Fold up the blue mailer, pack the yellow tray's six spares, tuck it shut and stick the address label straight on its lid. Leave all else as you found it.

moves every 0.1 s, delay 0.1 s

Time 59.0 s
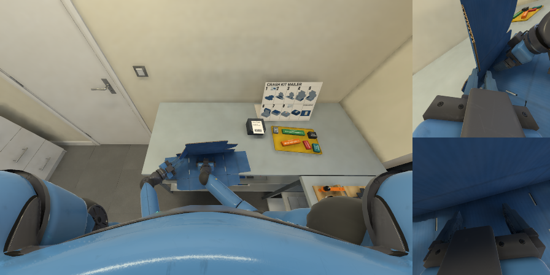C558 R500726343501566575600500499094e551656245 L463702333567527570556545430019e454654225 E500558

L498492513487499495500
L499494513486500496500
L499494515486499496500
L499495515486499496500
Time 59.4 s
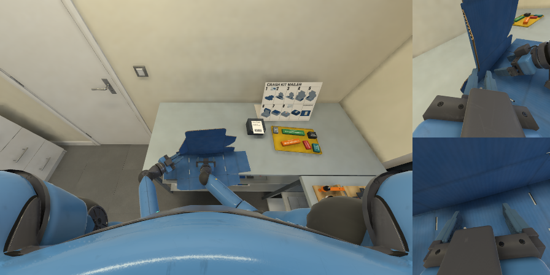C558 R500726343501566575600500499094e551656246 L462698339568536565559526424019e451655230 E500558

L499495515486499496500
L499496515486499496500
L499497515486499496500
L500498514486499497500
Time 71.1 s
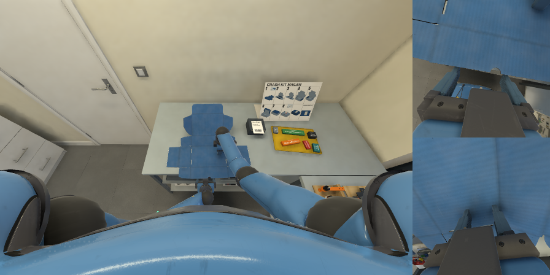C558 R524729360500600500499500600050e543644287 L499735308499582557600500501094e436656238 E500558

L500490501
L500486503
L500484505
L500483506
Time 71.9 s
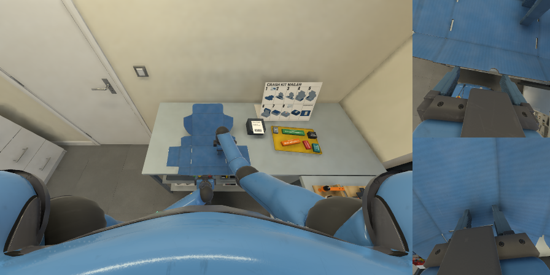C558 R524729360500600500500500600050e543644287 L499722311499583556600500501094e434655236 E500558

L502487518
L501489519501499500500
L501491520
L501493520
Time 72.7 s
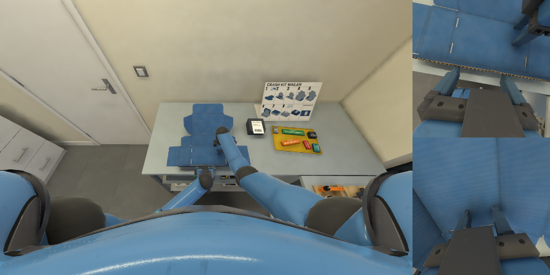C558 R524729360500600500500500600050e543644287 L499716325499583556600500501094e441656239 E500558

L499501520493499500500
L500503519491499500500
L500505518491499500500
L500506517492499499500
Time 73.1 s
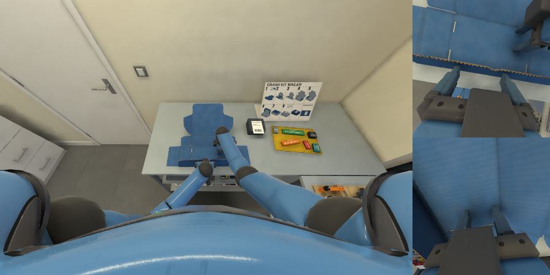C558 R524729360500600500500500600050e543644287 L499716332499589545600500501094e448656246 E500558

L500506513493499500500
L500504509496499500500
L500503505498499500500
hold
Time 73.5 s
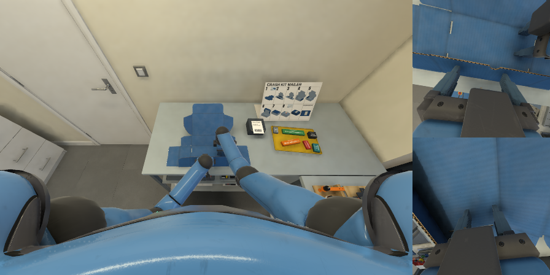C558 R524729360500600500500500600050e543644287 L499718335500592539600500501094e451656250 E500558

hold
L500502504499500500500
L499504505498500500500
L499506507496499500500
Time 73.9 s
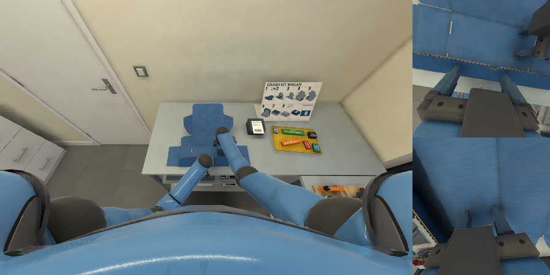C558 R524729360500600500500500600050e543644287 L499718335500593537600500501094e451656251 E500558

L499509508493499500500
L499510508491499501500
L499511507491500501500
L499513507491500501500
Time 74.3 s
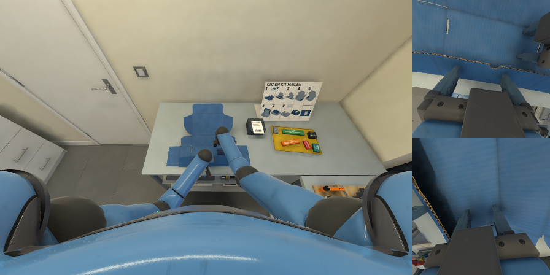C558 R524729360500600500500500600050e543644288 L499720338500596527600500501094e455655257 E500558

L499516508491499501500
L499519508490499501500
L499520507491499501500
L499521506493499501500
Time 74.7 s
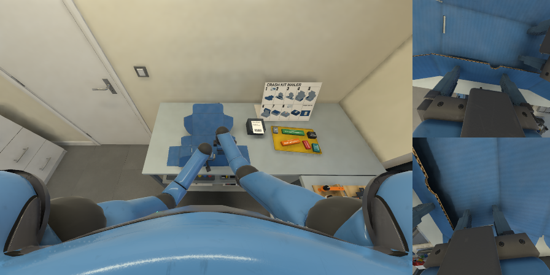C558 R524729361500600501499499600049e543644289 L499722340500599515600500501094e458654265 E500558

L499521506494499501500
hold
hold
hold
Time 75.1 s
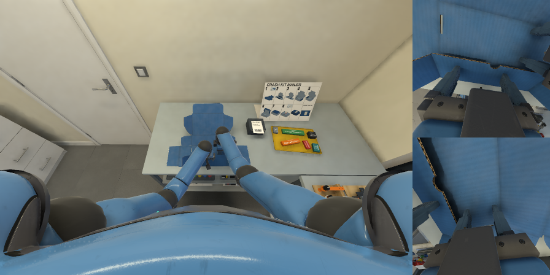C558 R524729360500600500499500600049e543644288 L499724341500599512600500501094e459653267 E500558

hold
hold
hold
L499508500500500500500
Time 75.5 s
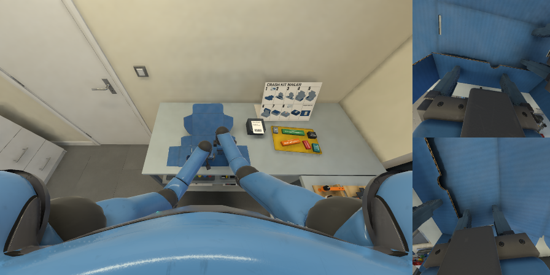C558 R524729360500600500499500600049e543644288 L499724341500599512600500501094e459653267 E500558

L499505499502500500500
L499501498505499501500
L499496496508499501500
L499493494511500501500
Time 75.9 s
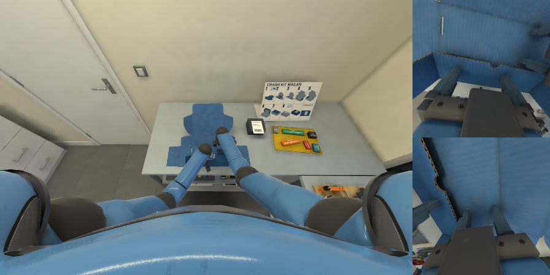C558 R524729360500600500499500600049e543644287 L499723339500598521600500502094e457654261 E500558

L499492493512500501500
L500492492511500501500
L500492491511500501500
L501493490510500500500
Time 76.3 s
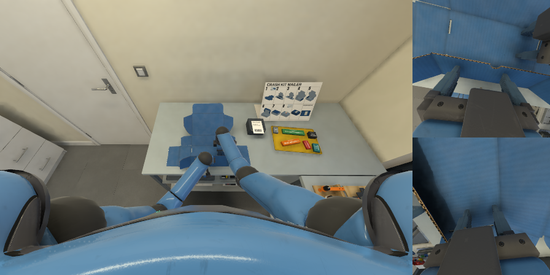C558 R524729360500600500499500600049e543644287 L499718335499592538600500502094e451656250 E500558

L501494489509500500500
L501495488509500501500
L501496487508500501500
L501498487508500500500
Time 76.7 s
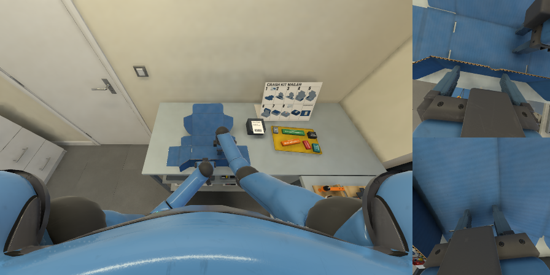C558 R524729360500600500499500600049e543644287 L499715329499586551600501502094e445656242 E500558

L500500487508500500500
L500502487506501500500
L500504486504500500500
L500505487503500500500
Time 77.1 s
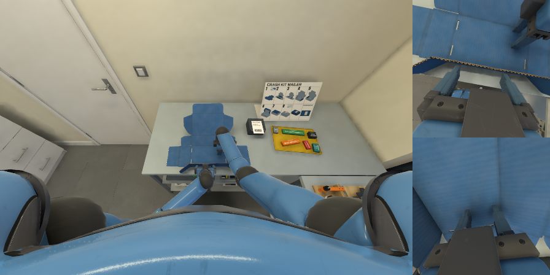C558 R524729360500600500499500600049e543644287 L499716322499581559600500502094e439656238 E500558

L501505489502500500500
L501505493501500500500
L500504496
hold
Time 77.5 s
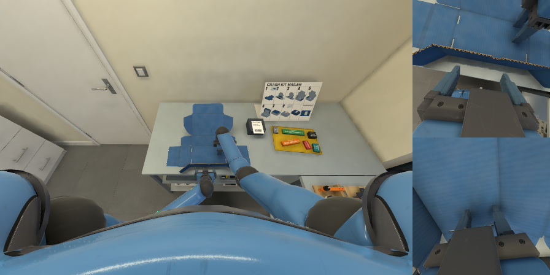C558 R524729360500600500499500600049e543644287 L499717318499579561600500502094e436656237 E500558

L500501501500500500500
hold
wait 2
L501501502
L501502503
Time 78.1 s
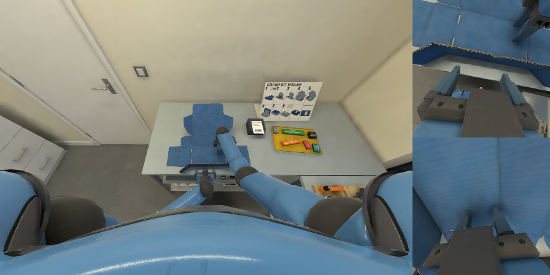C558 R524729360500600500499500600049e543644287 L499717318499579561600500502094e436656237 E500558

hold
hold
hold
L499500500499502501500
L497499497497504502497
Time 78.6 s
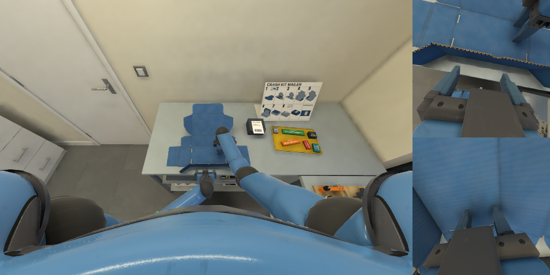C558 R524729360500600500499500600049e543644287 L499718318499579561600500501094e436656237 E500558

L493498493495508504500
L491497490493511505500
L489496488492512506497
L488496488492512507500
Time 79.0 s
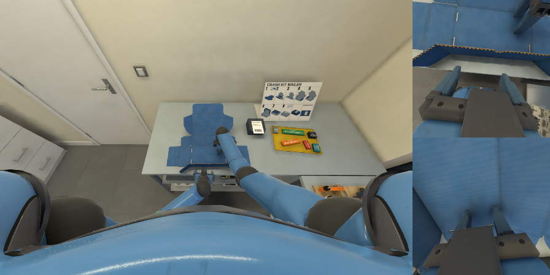C558 R524729360500600500499500600049e543644287 L496717315501583556599505490091e433655234 E500558

L488497488492512507497
L490497487492513506500
L490496487492513506497
L490496489492513507500
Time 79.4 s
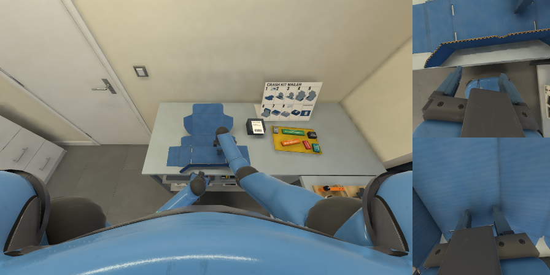C558 R524729360500600500499500600049e543644287 L491714308503590544594513467082e430654229 E500558

L490498490492513507497
L490499492493513506500
L490500495493513505497
L490501498493514504500
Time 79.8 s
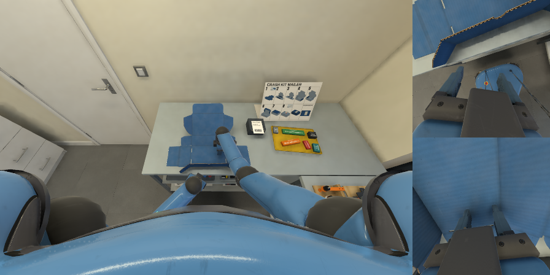C558 R524729360500600500499500600049e543644287 L486713303502594533583517447076e430653227 E500558

L490503501494515504497
L491504502494515504500
L492505504495515503497
L493506506495515503500
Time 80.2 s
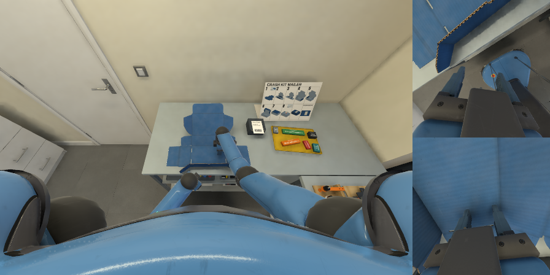C558 R524729360500600500499500600049e543644287 L482714303503597524568516428070e432654225 E500558

L493507507495515503497
L492507507495515502500
L491507506495515502497
L492507506495516503500
